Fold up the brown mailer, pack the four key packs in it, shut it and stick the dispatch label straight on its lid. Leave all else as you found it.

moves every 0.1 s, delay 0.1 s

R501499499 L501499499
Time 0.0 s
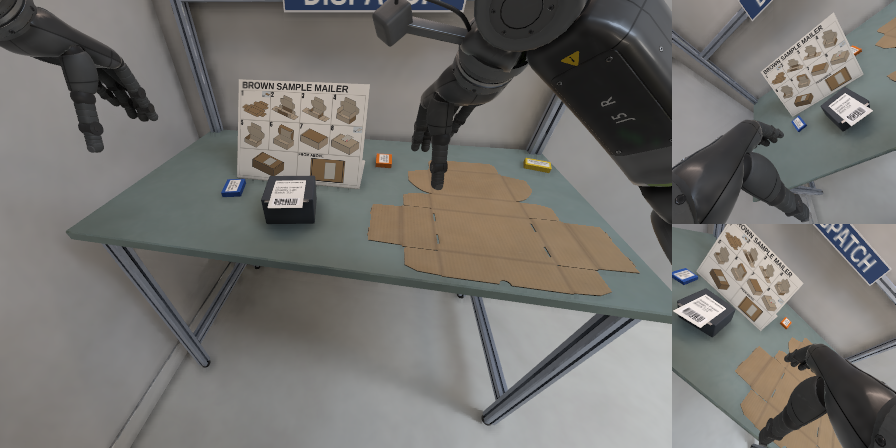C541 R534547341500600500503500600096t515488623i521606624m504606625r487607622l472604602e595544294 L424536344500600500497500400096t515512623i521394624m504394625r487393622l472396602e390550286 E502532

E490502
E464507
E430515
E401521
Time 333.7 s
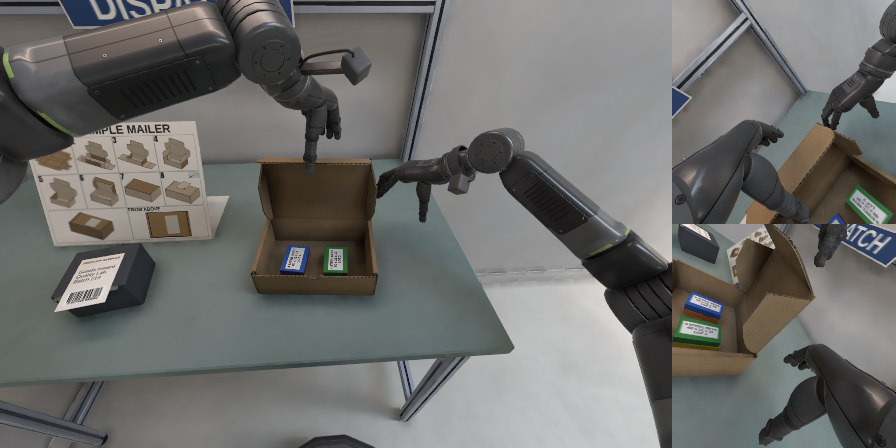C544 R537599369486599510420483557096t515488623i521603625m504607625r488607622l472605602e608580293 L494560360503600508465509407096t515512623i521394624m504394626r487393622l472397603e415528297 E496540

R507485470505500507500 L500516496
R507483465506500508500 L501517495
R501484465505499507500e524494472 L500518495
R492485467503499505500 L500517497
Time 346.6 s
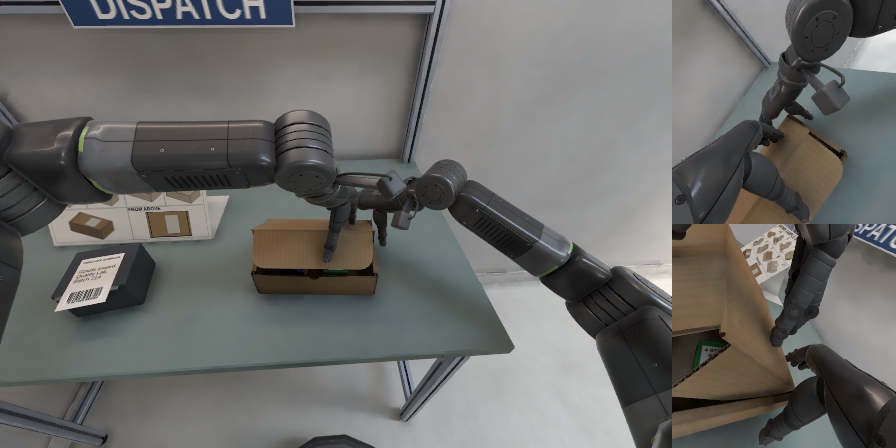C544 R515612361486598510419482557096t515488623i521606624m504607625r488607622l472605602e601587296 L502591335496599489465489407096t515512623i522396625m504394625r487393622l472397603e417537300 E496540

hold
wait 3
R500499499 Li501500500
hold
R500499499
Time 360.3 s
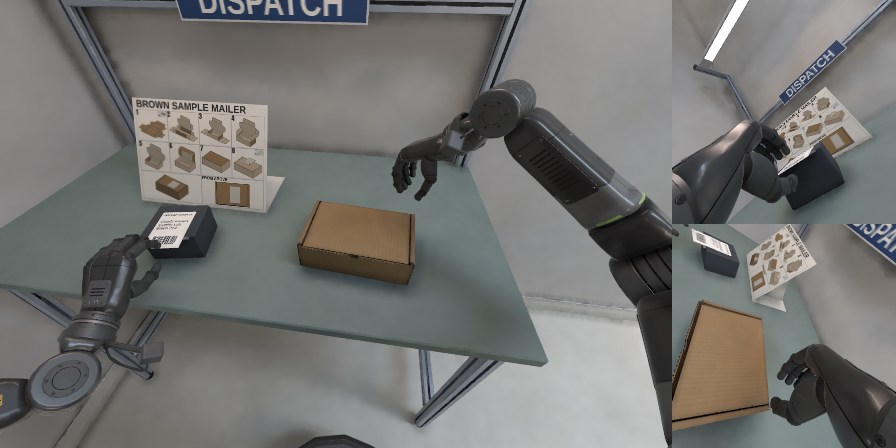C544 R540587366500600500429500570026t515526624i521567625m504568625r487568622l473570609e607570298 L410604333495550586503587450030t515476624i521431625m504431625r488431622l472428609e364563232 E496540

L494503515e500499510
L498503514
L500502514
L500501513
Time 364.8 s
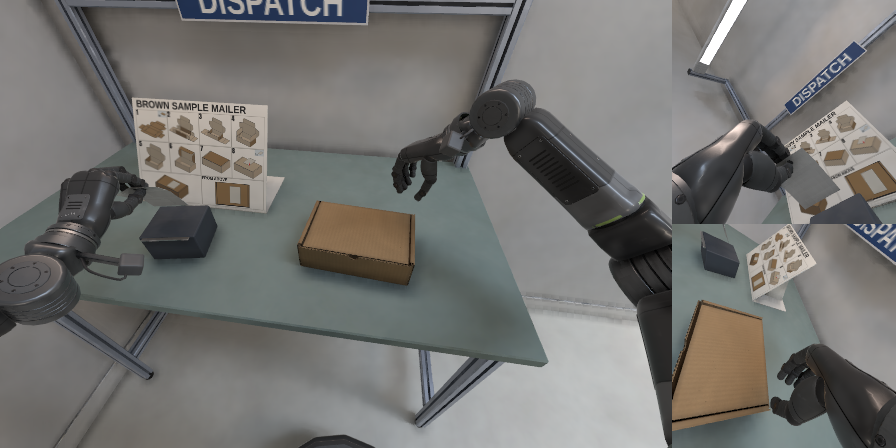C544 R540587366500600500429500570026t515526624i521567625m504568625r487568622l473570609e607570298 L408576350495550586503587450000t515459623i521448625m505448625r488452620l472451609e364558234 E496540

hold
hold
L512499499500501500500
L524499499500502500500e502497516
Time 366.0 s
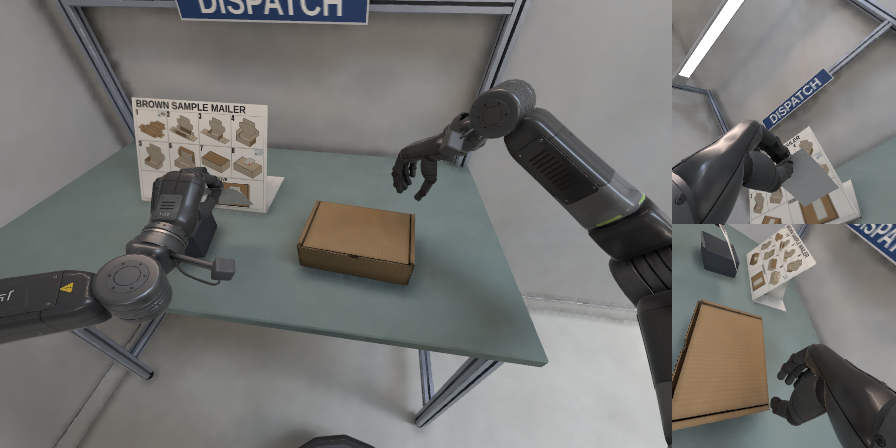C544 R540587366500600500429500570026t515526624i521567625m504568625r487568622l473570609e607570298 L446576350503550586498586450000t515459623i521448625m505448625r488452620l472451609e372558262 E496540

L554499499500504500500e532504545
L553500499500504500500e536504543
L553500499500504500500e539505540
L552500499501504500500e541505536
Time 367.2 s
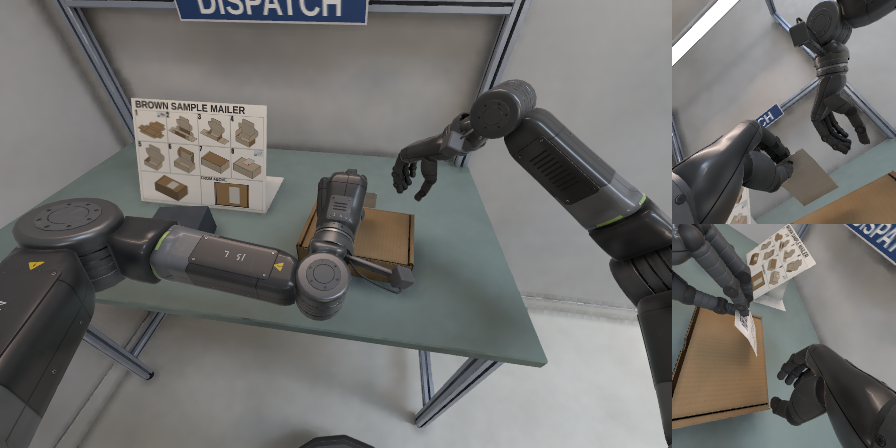C544 R540587365500600500429500570026t515526624i521567625m504568625r487568622l473570609e606570298 L512577351517550585490586451000t515459623i521448625m505448625r488452620l472451609e421564304 E496540

L514498498501502500500
hold
hold
L498499499500500499500
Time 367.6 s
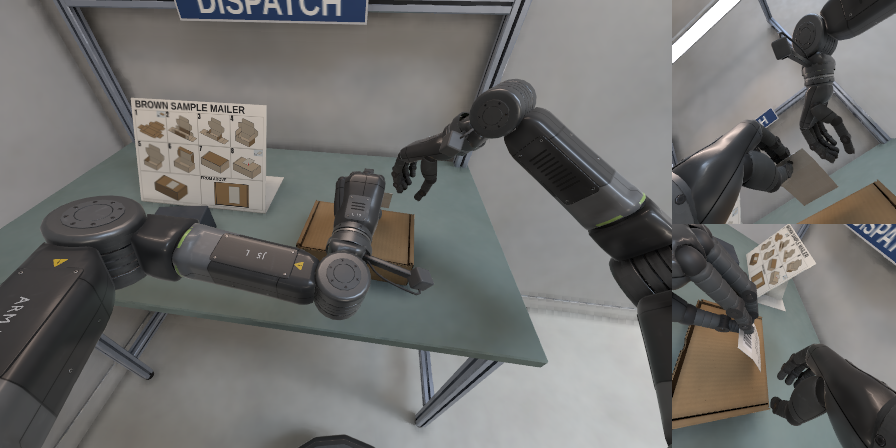C544 R540587365500600500429500570026t515526624i521567625m504568625r487568622l473570609e606570298 L517577351518550585489587451000t515459623i521448625m505448625r488452620l472451609e427564305 E496540

hold
L500500500
L500504505t502490496i499511495m500505498
L501509510
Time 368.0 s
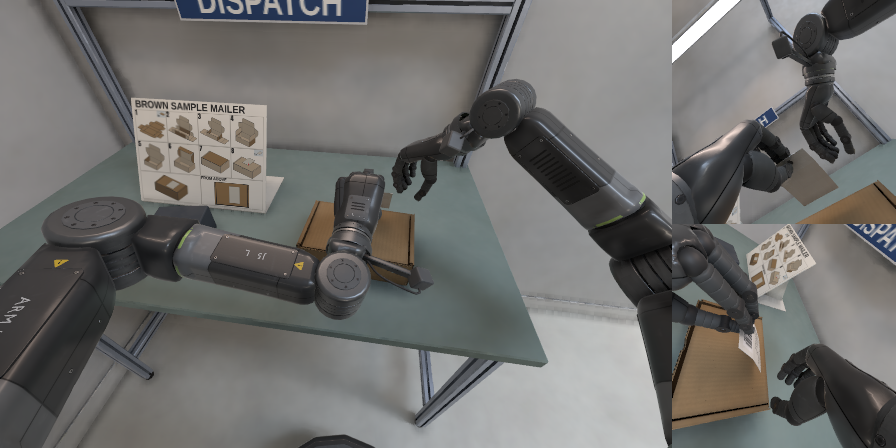C544 R540587365500600500429500570026t515526624i521567625m504568625r487568622l473570609e606570298 L518578351519550585489587451000t515459623i521448625m505448625r488452620l472451609e427565305 E496540

L501511511
L501511510
L500509505e503502500
R498499499 L500507501500500501500
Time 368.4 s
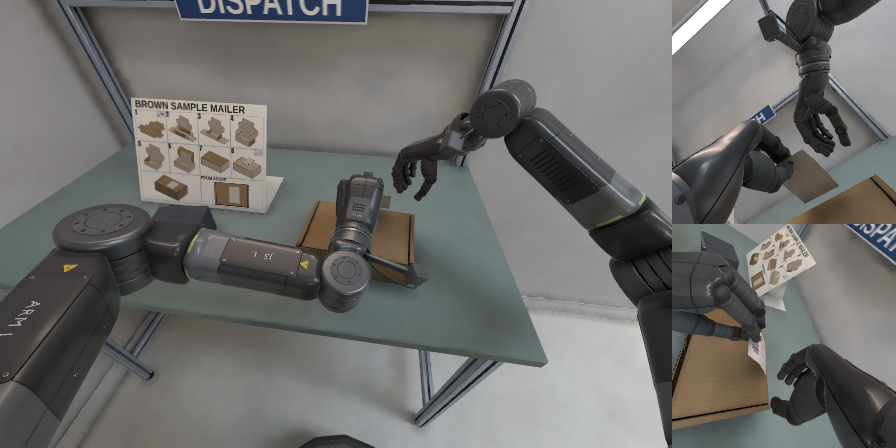C544 R540587365500600500429500570026t515526624i521567625m504568625r487568622l473570609e606570298 L518583356518550585489587451000t515459623i521449625m504448626r488452620l472451609e428568305 E496540

R490502499 L499505499
R480507500 L499506498
R470511502 L497508493
R465514502 L496510487
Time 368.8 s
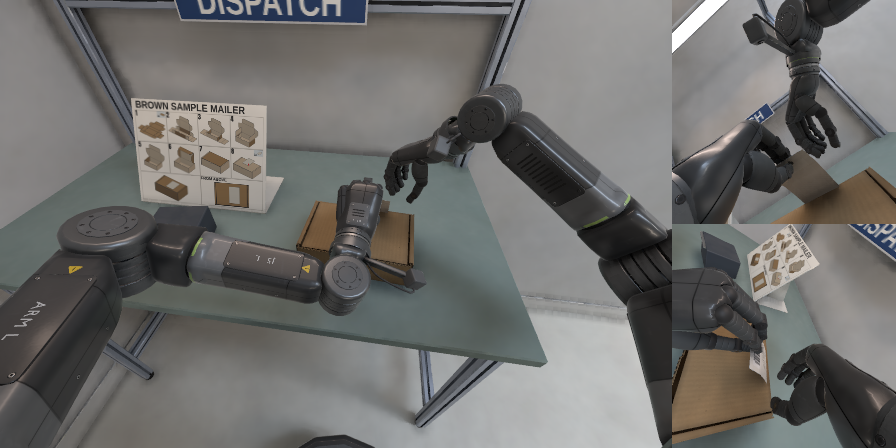C544 R534589366500600500429500570026t515526624i521567625m504568625r487568622l473570609e604571299 L518586356518550585489587451000t515459623i521449625m504448626r488452620l472451609e428568305 E496540

R465516501 L495512485
R471517500 L496513487
R481518498 L497514489e501508499
R490518497 L498516490e502508499
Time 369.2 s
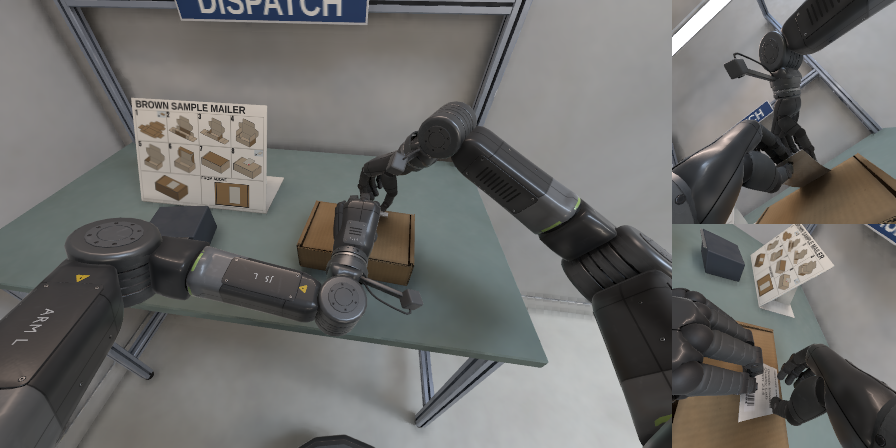C544 R521598366500600500429500570026t515526624i521567625m504568625r487568622l473570609e596575304 L517592350518550585489586451000t515459623i521449625m504448626r488452620l472451609e428573304 E496540

R496515497 L499517492e502510498
R499511498 L499516494t501492497i499507497m500504498e502510497
R499509498 L498510496t500497499i500502499m500501499
R499507499 Lt500501500i500499500m500499500l500499500
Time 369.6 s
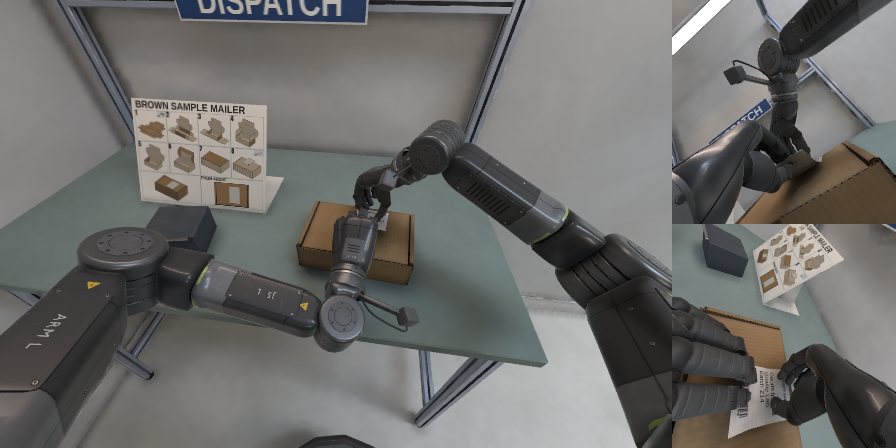C544 R520603366500600500429500570026t515526624i521567625m504568625r487568622l473570609e596578303 L517599348518550585489587451000t515460623i521449625m504448626r488452620l472451609e428577304 E496540

R499508499 Lt500501500i500499500m500499500r500498500l500498500
Lt500502500i500498500m500498500r500497500l500497500
L499499497t500502500i500498500m500497500r500497500l500497500
Rt500501500 L498499492t500507500i500492500m500493500r500492501l500493500
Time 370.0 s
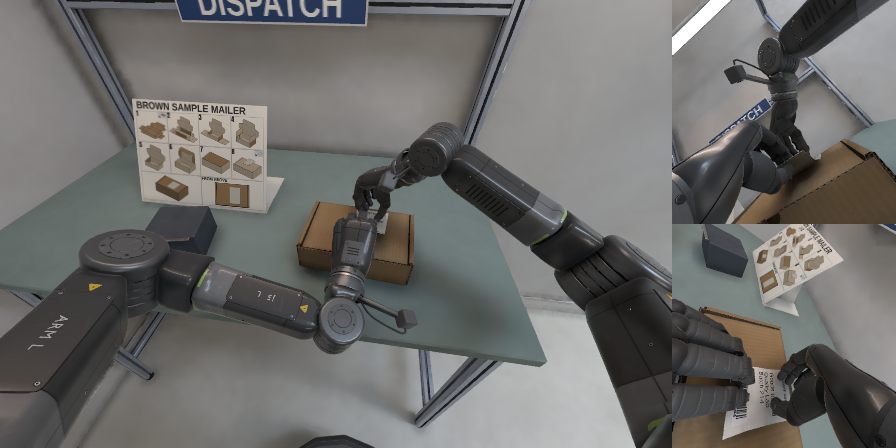C544 R520603367500600501429499570026t515526624i521567625m504567625r487568622l473570609e596578304 L516599348518550585489587451001t515462623i521447625m504446626r488450620l472448609e428577304 E496540

Rm500500501 L496499486t500511501i500490501m500490500r500491500l500486500
L495498480t500511500r500492500
Rm500501501 L494497474t500508500i500495500r500492501
Ri500503501 L494496471t500503500r500494501l500497500e496515495
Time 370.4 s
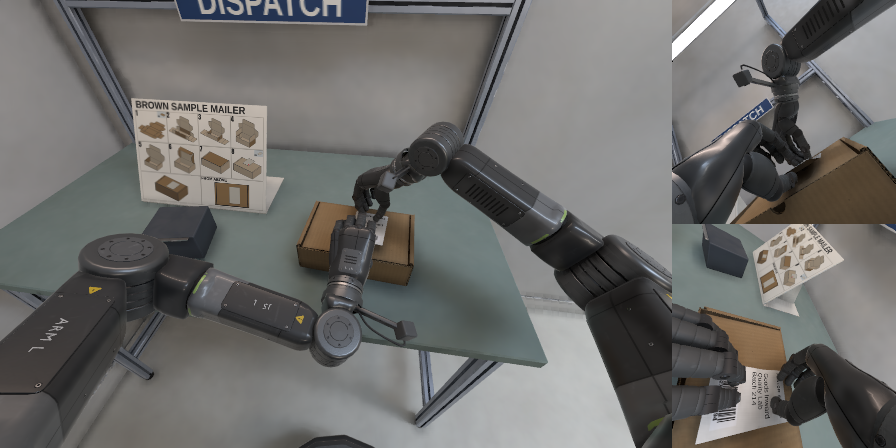C544 R520603366500600501429499570024t516527624i521565625m504566625r487568622l473570609e595578303 L515599342518550585489587451022t515474624i521437626m504436626r488441620l472435609e427579303 E496540

Rt499500501i500503501m500502501 L493498473t500497500e496518493
Ri500503501 L493500474499500500500t500497500i500498500m500498500r500496500l501497500e496518493
Rt499499501i500503501 L492506479494500501500e495513493
L490515484487500503500l500498500e492509494
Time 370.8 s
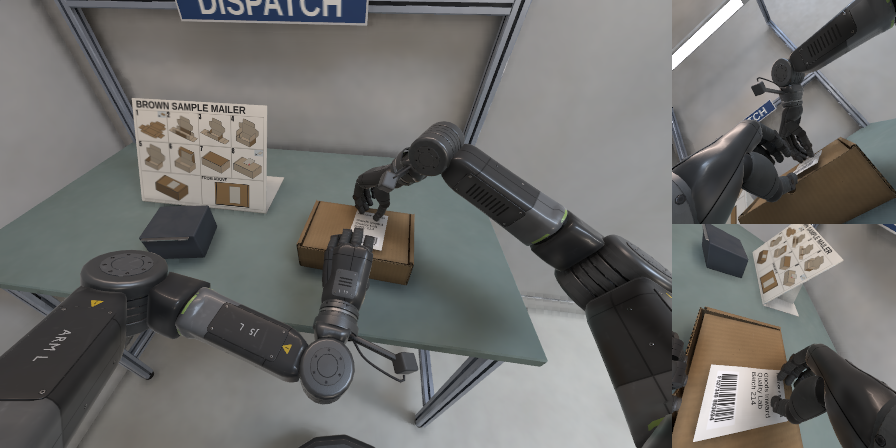C544 R520603367500600501429499570024t515528625i521566625m504567625r487568622l473570609e596578304 L513599331518552584488586450023t515473624i521435625m504435626r488434621l473432609e426585301 E496540

R500507499t499498500 L489518487483500503500e491505495
Rt499497500i500504500 L489520489483500504500
L492521496487500503500
Rt499497500 L496522504491500502500
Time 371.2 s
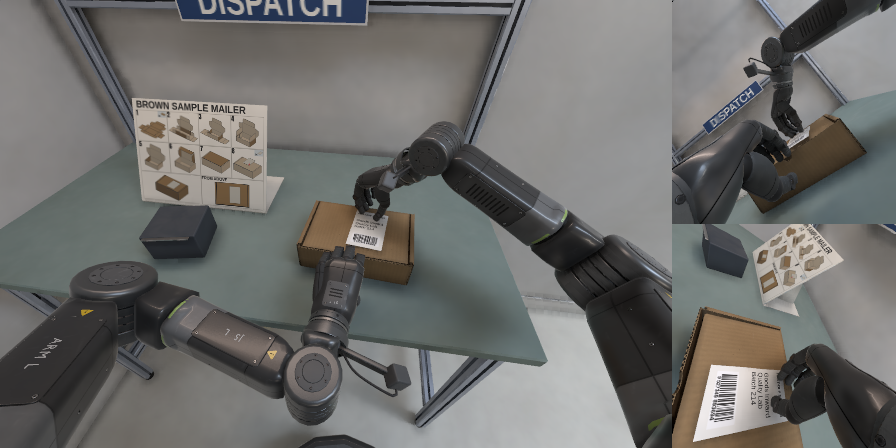C544 R520603367500600501429499570024t515528624i521567625m504567625r487568622l473570609e596578304 L508608325515570570485571432024t515473624i521434625m504434626r488433621l472431609e422588298 E496540

Ri500503501 L500519510495499501500
Rt499496500i500502501 L502513512e500500500
Rt499496501 L502507510
L501502507
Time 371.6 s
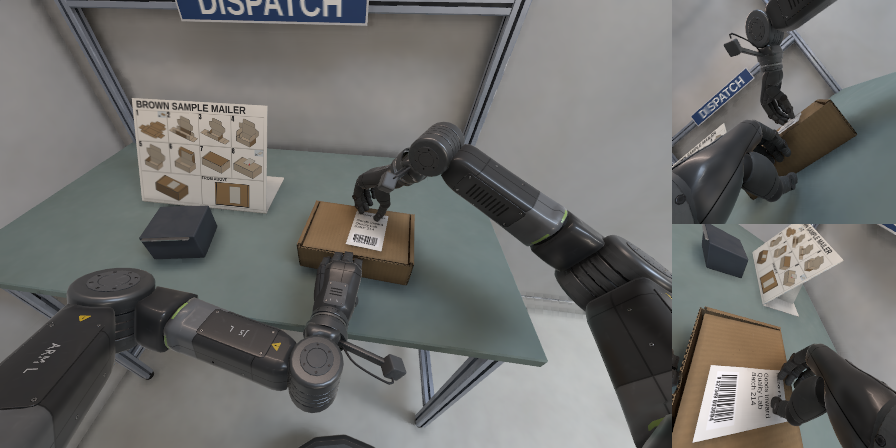C544 R520603367499600501429499570026t515526624i521568625m504567625r487568622l473570609e596578304 L509616329514574566484567427023t515473624i521434625m504435625r488433621l472431609e421590297 E496540

Lm500498500
Rm501502500 L500500503m500497500
L500500502
Lm500496501
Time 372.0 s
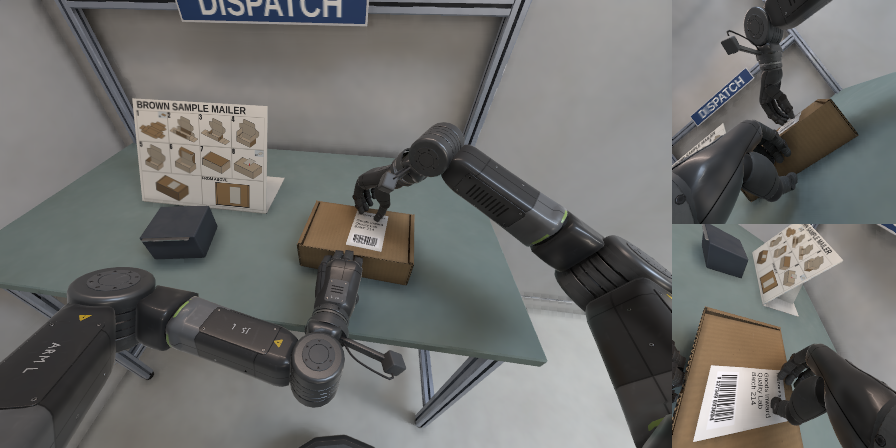C544 R520603367499600501429499570027t515526624i521568625m505568625r487568622l473570609e596578304 L509616330514574566484567428023t515473624i521434625m504437624r488433621l472431609e421590297 E496540

Lm499495502
R500506496m499499500 Lm499494502
R499506493i500501501
R498506489 Lm500494502
R496506485 Lm500493502
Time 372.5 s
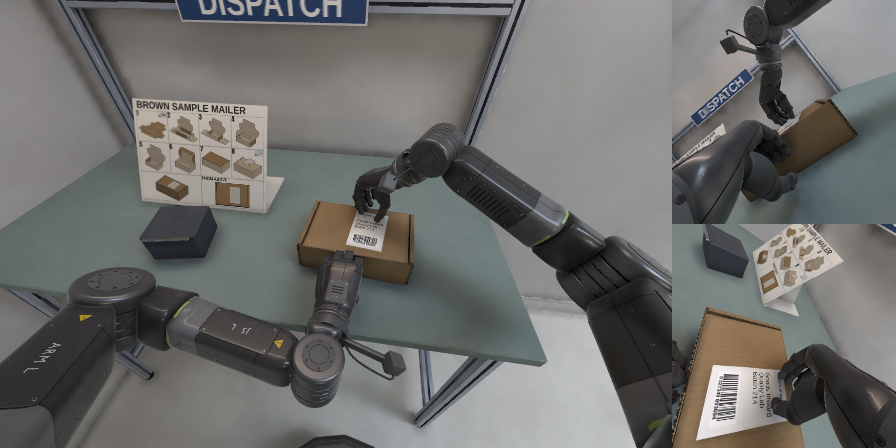C544 R520603366499600501429499570028t514526625i520569626m504569626r487568622l473570609e596578303 L509616330514574566484567428023t515473624i521434625m504436624r488433621l472431609e421590297 E496540

R494506480t501500500i501498500m501496499
R492506477t501502499i501497499m502493498 Lm500492503
R490506475m504488498 Lm500491503
R489507473m507483497 Lm500489503
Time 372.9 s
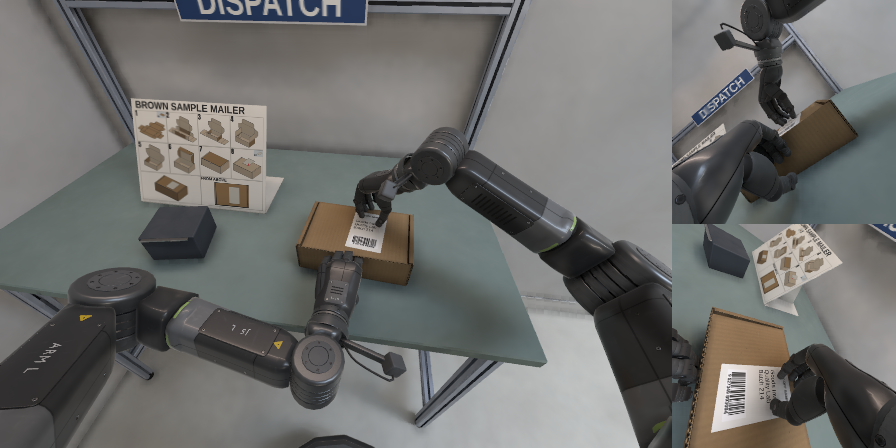C544 R520603361500600503430498572034t515525625i521568626m498580627r487568622l473570609e598579301 L509616330514574566485568428022t515473624i521434625m504438624r488433621l472431609e420590297 E496540

R495504479m503491498 L499500502499501500500m500490502
R497504482t500502500i500498500m501501500 Lm500491502
R497504484t501507499i500495499
R497504484t500500501i500499500m499504501
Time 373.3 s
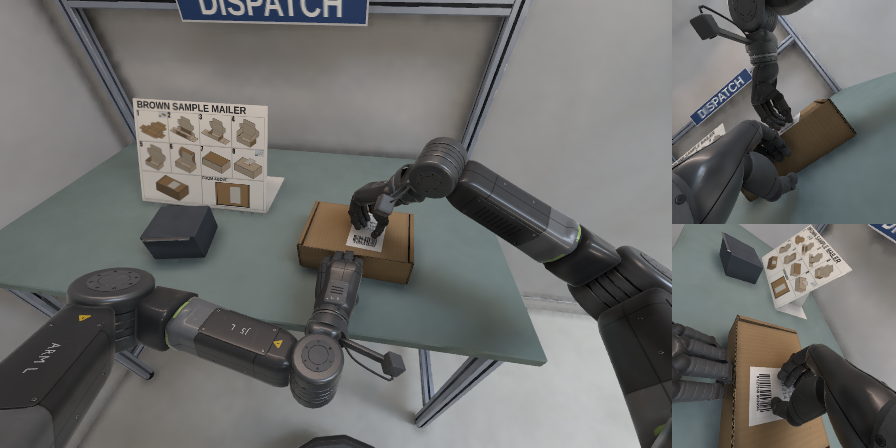C544 R517604353500600502429499570024t515526624i521568625m505563624r487568622l472570609e600580300 L509616330514574566484567428024t515473624i521434625m504434625r488433621l472431609e421590297 E496540

R497504485i500501500
R497504486t500495501i500503501 Lm500492502
R498504491t501495501
R499504496t501495501
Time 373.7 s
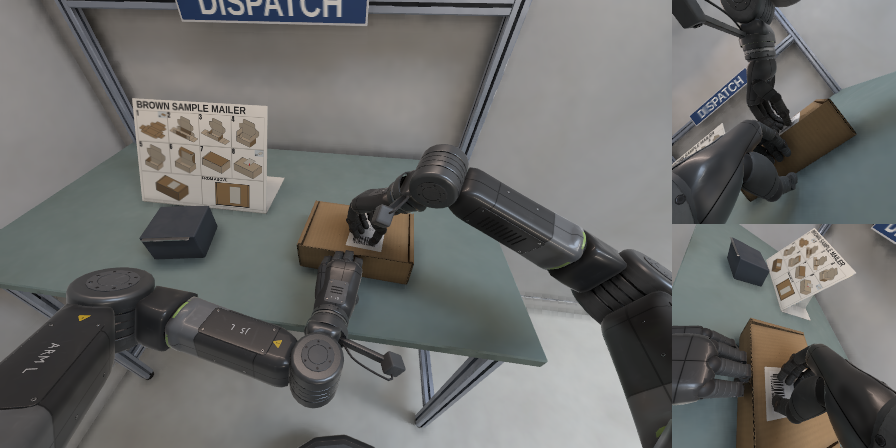C544 R516604347500600501429499570022t514529624i521567625m504567625r487568622l472570609e601581299 L509616330514574565484567427024t515473624i521434625m504434626r488433621l472431609e421590297 E496540

Rt501496500i500501500
Rt501496500
R500502498 L499498501t500503500i500496500m500489501r500497500l500497500
R502492497 L494493492t500508500i500491500m500483500r500491500l500491500
R505479494t500495500i501505500m500504500r500504500l500504500 L487486483t500514500i500486500m500477499r500486500l501489500
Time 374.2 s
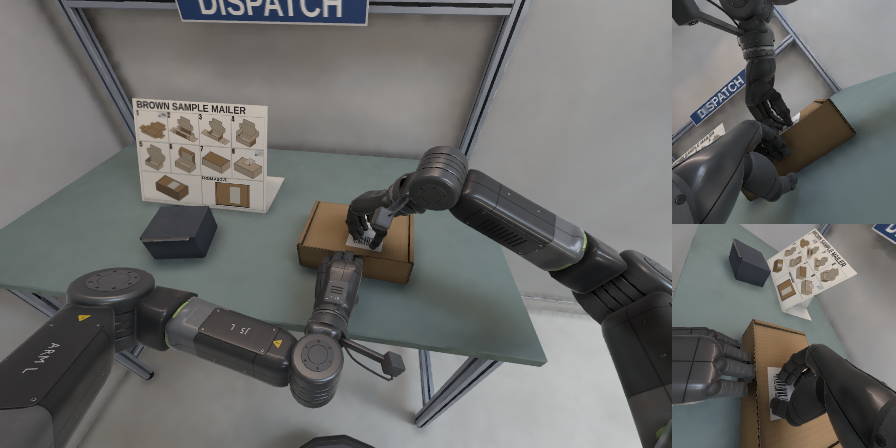C544 R516604346500600501429499570028t515525624i520568625m504567625r487568622l472570609e601581299 L509616330514574565484567427026t515474624i521433625m504433626r488432621l472430609e420590297 E496540

R512470488t500492500i501510500m500510500r500509500l500509500 L475477486t500516500i499484500m500477498r500484500l500484500e478488497
R519469479t500488500i500514500m500514500r500514500l500514500 L465471495t500515500i499486500m500490499r500486500l501488500e465478495
R525471474t500485500i500515500m500516500r500516500l500516499 L458468503t500509500i500491500m500499500e456472489
R527473473t500488500i500512500m500512500r500513500l500512499 L459470506m500504501l500497499e454471484
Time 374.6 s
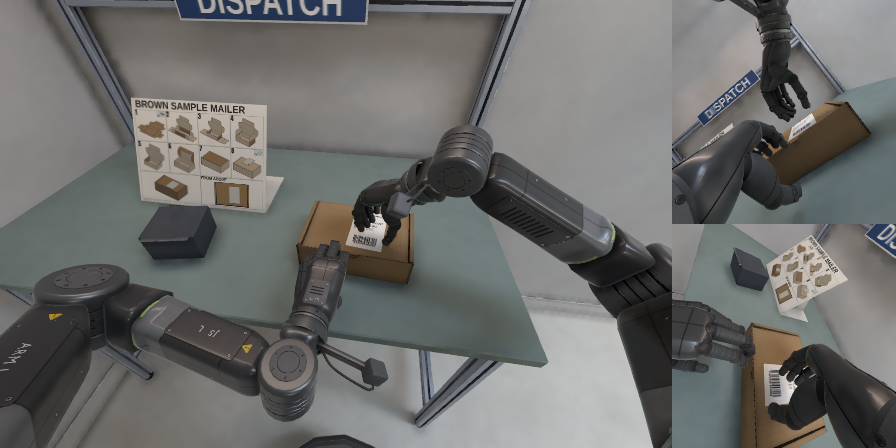C544 R522592339500600501429500570051t515514624i521580625m504580625r487580622l472583610e608574296 L497606325514574565484567427068t515493624i521413625m504406625r488412621l473411609e406582293 E496540

R526476474 L464474507e460473482
R525478475i500502500 L472479506m500502500e469479484
R522481479 L484488503e483488490
R517485483 L494495500
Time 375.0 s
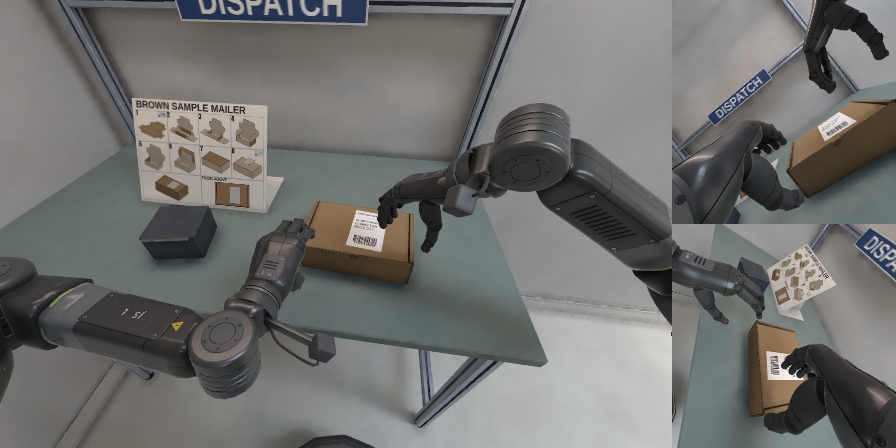C544 R532583330500600501429499570069t515504624i521589625m504589625r487590622l472592608e616570290 L484597328514574565484567427070t515496624i521411625m504410625r488410621l472409609e394574288 E496540

R509491490
hold
hold
hold
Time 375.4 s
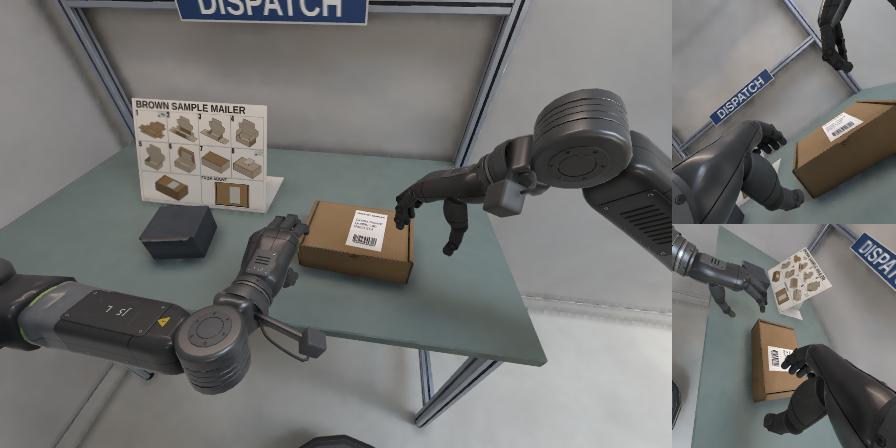C544 R537580326500600501429500570070t515504624i521589625m504589625r487590622l472592608e619568286 L483596328514574565484567427070t515496624i521411625m504411625r488410621l472409609e393573287 E496540

hold
R500499499
L499500500
hold
hold
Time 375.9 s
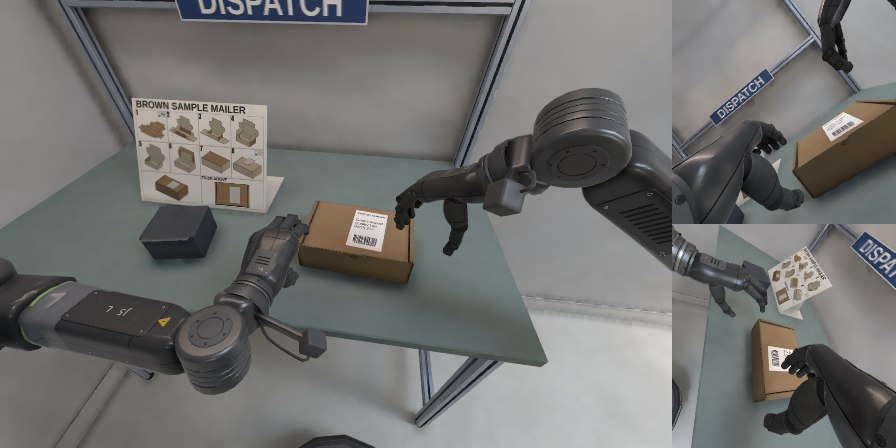C544 R537580326500600500429500570070t515504624i521589625m504589625r487590622l472592608e619568286 L483596328514574565484567427070t515496624i521411625m504411625r488410621l472409609e393573287 E496540

L499499499
hold
hold
hold
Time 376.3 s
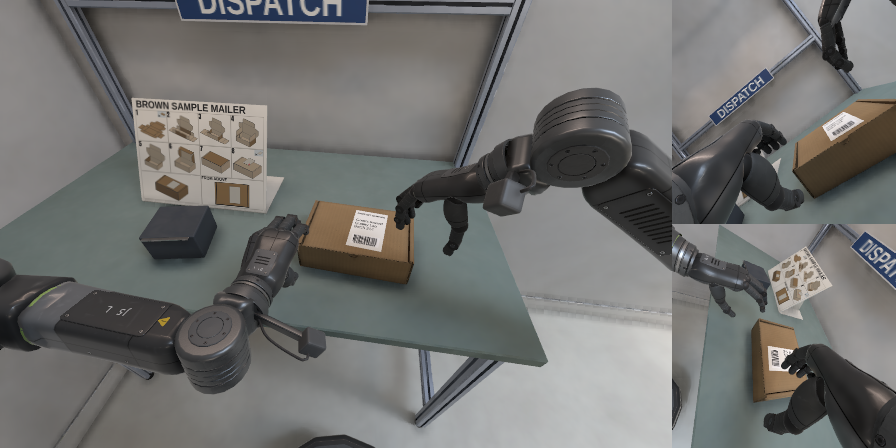C544 R537580326500600500429500570070t515504624i521589625m504589625r487590622l472592608e619568286 L483596329514574565484567427070t515496624i521411625m504411625r488410621l472409609e393573287 E496540

hold
hold
hold
hold
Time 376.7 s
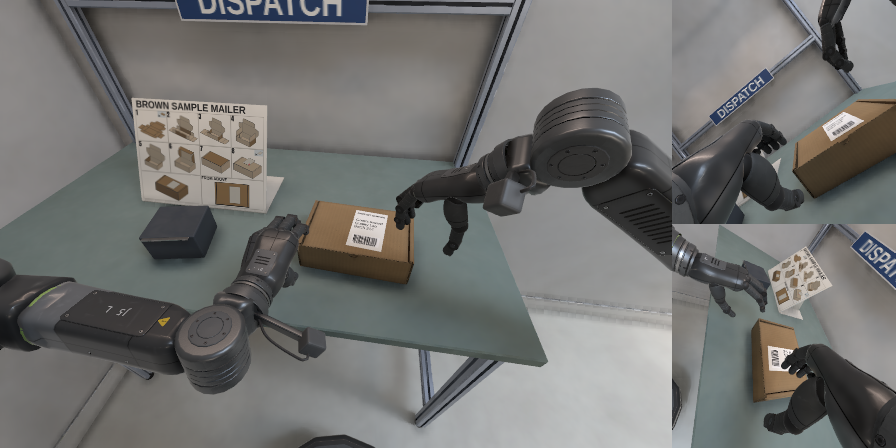C544 R537580326500600500429500570070t515504624i521589625m504589625r487590622l472592608e619568286 L483596329514574565484567427070t515496624i521411625m504411625r488410621l472409609e393573287 E496540

done
